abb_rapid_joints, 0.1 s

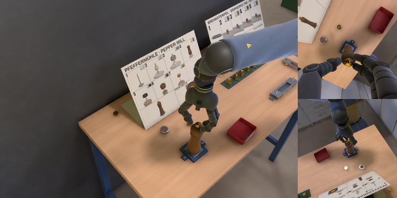R joints 141 38 -126 119 -71 33 -44, 646 -217 185, -1 1 -100, -88 -47 0, 32, tips 0 -28 176, 15 26 178, -15 26 178. Torso joints 530. Base. Camera 237 337 1034, 53 -43 -73, -63 -77 -1
MoveAbsJ [140.9,37.9,-125.8,118.8,-70.5,33.2,-43.9], vmax, fine, tool0;
g_MoveTo 31.7;
Set_thumb [0.0,-27.8,176.2];
Set_index [15.2,26.4,177.9];
Set_middle [-15.2,26.4,177.5];
Set_torso [530.0];
Set_base [0.0,0.0,0.0];

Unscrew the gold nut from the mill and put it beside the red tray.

MoveAbsJ [140.5,38.3,-125.2,119.0,-71.2,32.6,-21.0], vmax, fine, tool0;
g_MoveTo 32.0;
Set_thumb [0.0,-28.0,176.1];
Set_index [15.2,26.5,177.9];
Set_middle [-15.2,26.2,177.6];
Set_base [0.1,0.0,0.0];
